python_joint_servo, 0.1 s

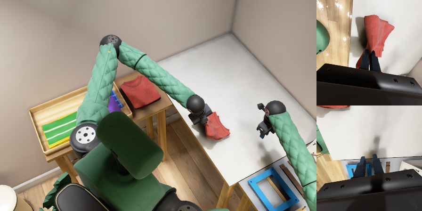R joints 71 48 -73 109 79 -96 -21, 743 -221 177, -1 0 -100, 98 -19 -1, 20. L joints 91 41 -106 127 -117 70 -19, 638 63 129, 29 -11 -95, 89 -33 31, 5. Torso joints 705. Base. Camera -186 -424 1620, 41 40 -82, 67 -74 -4
right.servo_j([1.246, 0.844, -1.273, 1.899, 1.384, -1.682, -0.369])
right.gripper.move(0.020)
left.servo_j([1.582, 0.714, -1.853, 2.212, -2.050, 1.228, -0.325])
left.gripper.move(0.005)
torso.move(0.705)
base.move(0.000, 0.000, 0.000)

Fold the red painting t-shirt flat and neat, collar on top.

left.servo_j([1.615, 0.691, -1.827, 2.158, -1.908, 1.258, -0.396])
left.gripper.move(0.003)
